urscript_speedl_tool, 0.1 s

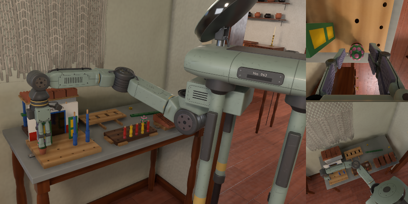R -411 524 958, 0 100 0, 64 0 -77, 52. Base. Camera 590, 2 33 94, 100 -7 0

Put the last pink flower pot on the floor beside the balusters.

speedl(in_tool([0.000, 0.001, 0.051, 0.00, 0.00, 0.00]), a=5)
rq_move(144)
set_base([0.000, 0.000, 0.00])
